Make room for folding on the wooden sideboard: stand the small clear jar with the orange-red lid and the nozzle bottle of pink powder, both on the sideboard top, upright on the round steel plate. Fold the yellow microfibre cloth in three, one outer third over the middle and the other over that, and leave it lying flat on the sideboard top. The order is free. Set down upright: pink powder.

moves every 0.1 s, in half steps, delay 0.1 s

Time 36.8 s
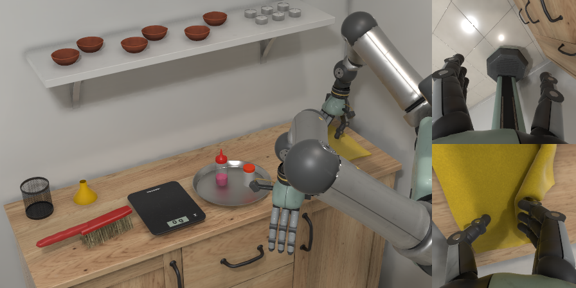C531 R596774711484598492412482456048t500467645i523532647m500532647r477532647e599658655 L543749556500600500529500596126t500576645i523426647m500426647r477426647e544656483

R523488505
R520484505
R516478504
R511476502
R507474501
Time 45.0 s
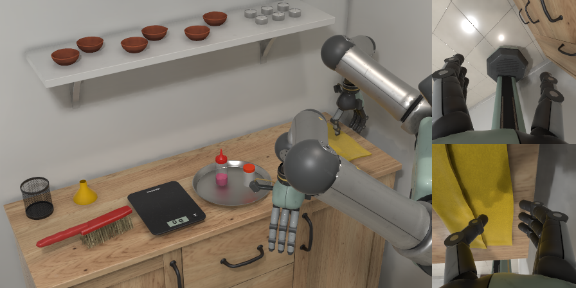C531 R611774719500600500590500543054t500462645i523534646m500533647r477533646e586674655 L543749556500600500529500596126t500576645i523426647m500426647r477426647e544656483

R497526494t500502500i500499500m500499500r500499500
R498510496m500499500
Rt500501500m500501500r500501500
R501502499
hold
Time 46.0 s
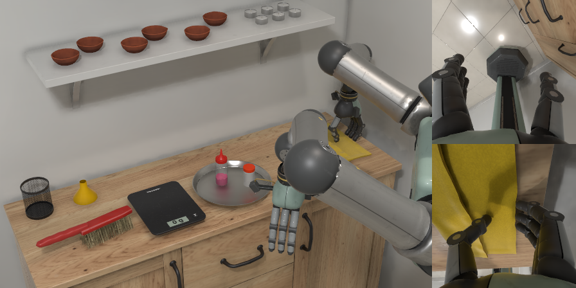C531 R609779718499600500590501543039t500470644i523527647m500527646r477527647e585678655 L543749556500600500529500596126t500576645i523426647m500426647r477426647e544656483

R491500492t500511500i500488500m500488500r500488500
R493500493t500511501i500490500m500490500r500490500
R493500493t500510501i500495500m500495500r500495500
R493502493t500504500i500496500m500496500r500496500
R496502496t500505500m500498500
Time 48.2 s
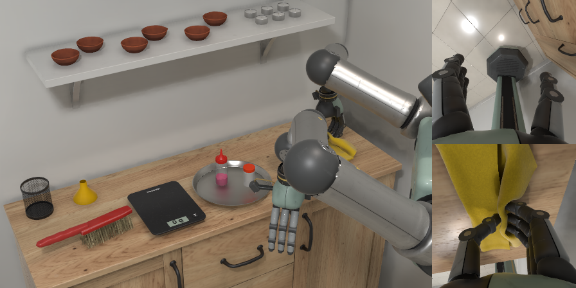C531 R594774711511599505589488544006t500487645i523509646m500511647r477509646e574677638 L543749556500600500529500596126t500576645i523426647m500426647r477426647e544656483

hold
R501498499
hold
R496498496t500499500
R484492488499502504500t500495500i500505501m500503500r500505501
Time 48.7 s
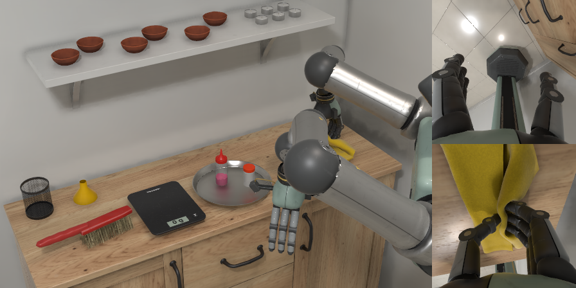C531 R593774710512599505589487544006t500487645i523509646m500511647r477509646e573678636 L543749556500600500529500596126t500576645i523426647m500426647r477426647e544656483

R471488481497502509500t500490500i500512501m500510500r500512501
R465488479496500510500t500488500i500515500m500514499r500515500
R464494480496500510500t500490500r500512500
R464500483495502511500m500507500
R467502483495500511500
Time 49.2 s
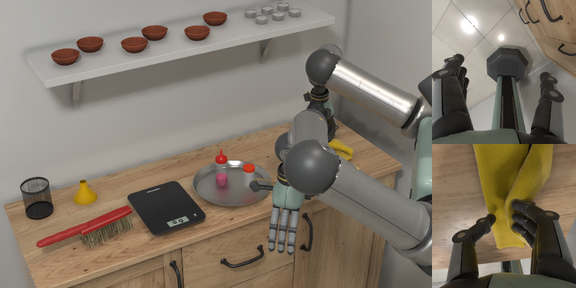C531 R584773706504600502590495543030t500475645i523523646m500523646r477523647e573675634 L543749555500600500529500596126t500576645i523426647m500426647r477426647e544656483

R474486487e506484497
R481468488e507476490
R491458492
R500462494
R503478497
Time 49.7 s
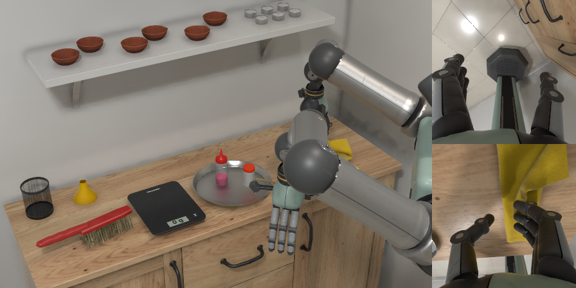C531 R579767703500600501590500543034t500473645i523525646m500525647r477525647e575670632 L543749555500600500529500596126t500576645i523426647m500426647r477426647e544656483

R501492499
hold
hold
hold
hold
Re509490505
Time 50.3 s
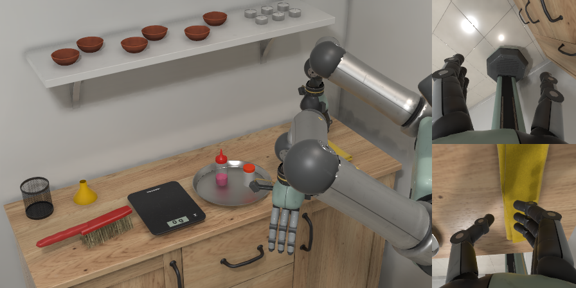C531 R579765703500600500590500543034t500473645i523525646m500525647r477525647e576669632 L543749556500600500529500596126t500576645i523426647m500426647r477426647e544656483

Re522468509
Re533454512
Re537452513
R503498497500500500500e540454516
Re542458517
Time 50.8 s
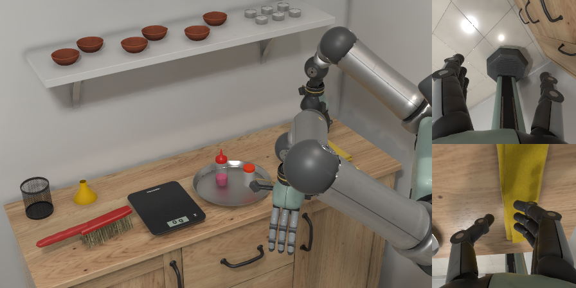C531 R579766703500600500590500543034t500473645i523525646m500525647r477525647e582660634 L543749556500600500529500596126t500576645i523426647m500426647r477426647e544656483

Re544462517
R507486487503500503500t500496500i500504500m500504500r500504500e535462497
R516466471507500504500t500493500i500507500m500507500r500507500e519462465
R530448451510500507500t500490500i500510500m500510500r500510500
R540438434512500508500t500489500i500511500m500511500r500511500
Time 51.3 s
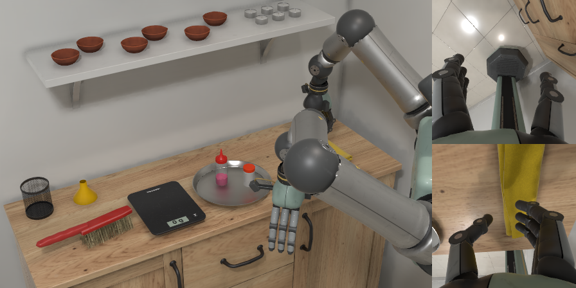C531 R581761699498600503590501543042t500469645i523529646m500529647r477529647e592648633 L543749556500600500529500596126t500576645i523426647m500426647r477426647e544656483

R548440422514500508500t500488500i500512500m500512500r500512500
R555448415516500509500t500487500i500512500m500512500r500512500e527458386
R551464422512500508500t500489500i500511500m500510500r500510500
R542476435509500505500i500507500
R526490458504500504500
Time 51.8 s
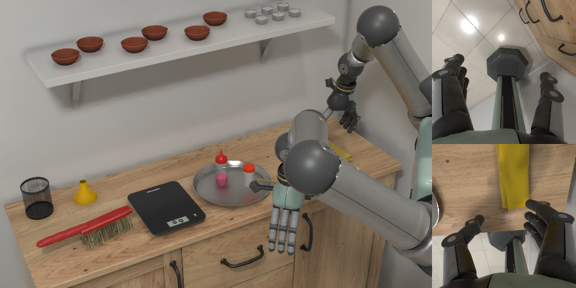C531 R594748679489598516590503544074t500454645i523546647m500545647r477546647e598636605 L543749555500600500529500596126t500576645i523426647m500426647r477426647e544656483

R511496483
hold
Rt500499500
hold
hold
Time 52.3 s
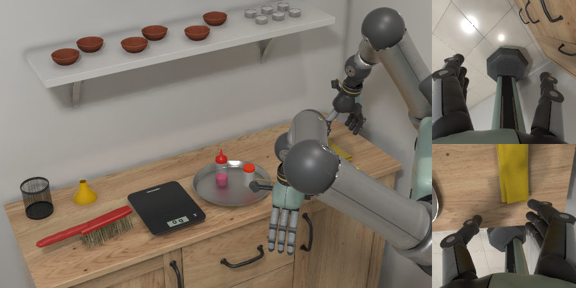C531 R596747675488598517590504544078t500451645i523548647m500547647r477547647e600635598 L543749556500600500529500596126t500576645i523426647m500426647r477426647e544656483

hold
hold
hold
hold
hold
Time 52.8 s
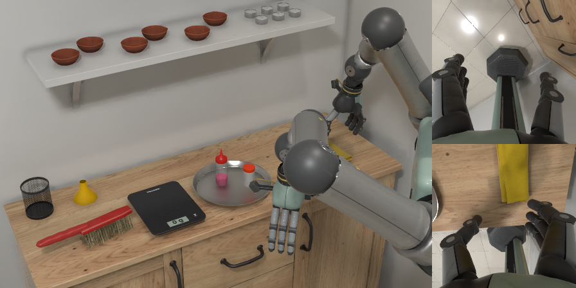C531 R596747675488598517590504544079t500451645i523548647m500547647r477547647e600635599 L543749555500600500529500596126t500576645i523426647m500426647r477426647e544656483

hold
hold
hold
hold
hold
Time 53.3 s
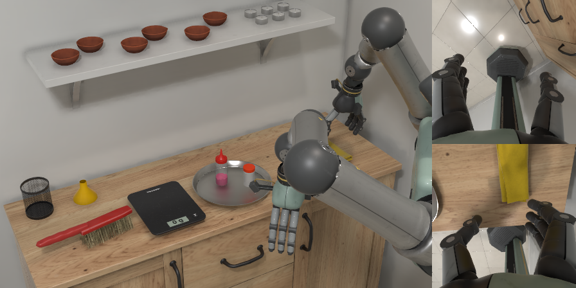C531 R596747675488598517590504544079t500451645i523548647m500547647r477547647e600635599 L543749555500600500529500596126t500576645i523426647m500426647r477426647e544656483

done
